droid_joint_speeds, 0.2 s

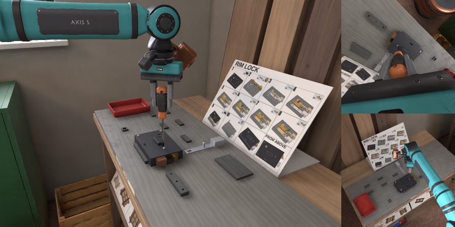R joints 7 6 86 0 88 -60, 712 -80 212, 0 0 -100, -79 61 0, 33. Camera 464 -708 478, 37 84 -41, 92 -40 0

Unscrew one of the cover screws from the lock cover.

[-0.01, 0.01, -0.01, 0.00, 0.02, 1.83, 0.79]
